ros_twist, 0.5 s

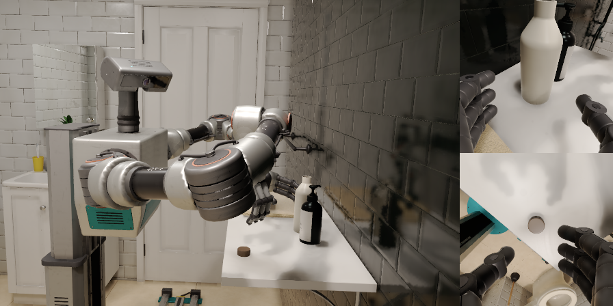R 399 -182 1121, 0 0 -100, 76 -65 0, 51, tips 0 -35 145, 23 33 146, 0 33 146, -23 34 146. L 535 82 1092, 56 -77 -31, -81 -59 0, 96, tips 0 57 145, 23 -56 147, 0 -56 147, -23 -55 147. Base. Camera 381 -1129 1419, -3 99 -15, 100 3 3

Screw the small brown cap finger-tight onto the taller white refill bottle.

right_twist: {linear: {x: 0.001, y: 0.000, z: -0.118}, angular: {x: 0.00, y: 0.00, z: 0.00}}
right_gripper: {position: 0.051}
right_thumb: {thumb_x: 0.000, thumb_y: 0.000, thumb_z: 0.000}
right_index: {index_x: 0.000, index_y: 0.000, index_z: 0.000}
right_middle: {middle_x: 0.000, middle_y: 0.000, middle_z: 0.000}
right_ring: {ring_x: 0.000, ring_y: 0.000, ring_z: 0.000}
left_twist: {linear: {x: 0.000, y: 0.000, z: 0.000}, angular: {x: 0.00, y: 0.00, z: 0.00}}
left_gripper: {position: 0.096}
left_thumb: {thumb_x: 0.000, thumb_y: 0.000, thumb_z: 0.000}
left_index: {index_x: 0.000, index_y: 0.000, index_z: 0.000}
left_middle: {middle_x: 0.000, middle_y: 0.000, middle_z: 0.000}
left_ring: {ring_x: 0.000, ring_y: 0.000, ring_z: 0.000}
cmd_vel: {linear: {x: 0.000, y: 0.000}, angular: {z: 0.000}}
